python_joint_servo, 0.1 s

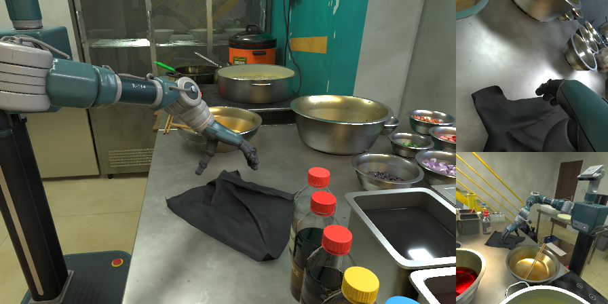R joints 109 65 -123 111 59 -47 46, 554 -260 861, 3 -12 -99, 98 21 0, 96, tips 15 -25 115, 21 115 119, 4 116 120, -12 114 118, -28 112 97. Torso joints 613. Camera 474 -988 1253, 10 90 -43, 99 -12 0
arm.servo_j([1.894, 1.139, -2.138, 1.943, 1.024, -0.829, 0.806])
arm.gripper.move(0.096)
arm.move_thumb(0.015, -0.025, 0.115)
arm.move_index(0.021, 0.115, 0.119)
arm.move_middle(0.004, 0.116, 0.120)
arm.move_ring(-0.012, 0.114, 0.118)
arm.move_little(-0.028, 0.112, 0.097)
torso.move(0.613)

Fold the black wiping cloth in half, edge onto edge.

arm.servo_j([1.882, 1.127, -2.140, 1.958, 0.961, -0.853, 0.847])
arm.move_thumb(0.015, -0.019, 0.119)
arm.move_index(0.021, 0.106, 0.124)
arm.move_middle(0.004, 0.107, 0.124)
arm.move_ring(-0.012, 0.108, 0.121)
arm.move_little(-0.028, 0.104, 0.102)
